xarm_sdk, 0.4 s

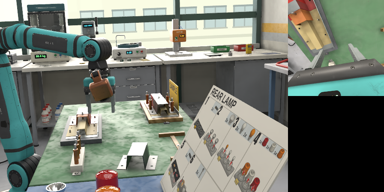R 467 -126 116, 0 1 -100, 98 18 0, 77. Camera 869 -1365 442, -18 96 -21, 98 18 -4
arm.set_servo_cartesian([466.7, -126.4, 115.7, -180.0, -0.4, 100.2])
arm.set_gripper_position(594)

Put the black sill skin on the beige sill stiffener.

arm.set_servo_cartesian([527.6, -198.1, 109.7, -179.9, 0.2, 96.8])
arm.set_gripper_position(617)
